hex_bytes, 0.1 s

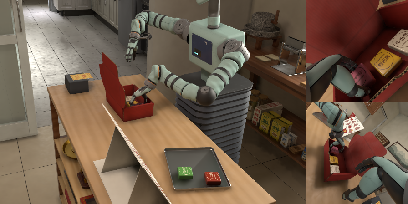R -88 680 1837, -5 98 -17, -31 -18 -93, 61, tips 13 3 105, 17 76 106, 3 77 105. L -34 835 1575, 0 100 0, 90 0 44, 52, tips 13 -7 105, 18 -71 106, 4 -72 105. Base. Camera 877, 2 46 89, 100 -5 0

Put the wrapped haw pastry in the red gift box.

8008008008008008003D580080080080080080080080080080080284C8008008008B580081A8007FE7EE80D7FF7EF80D800800800
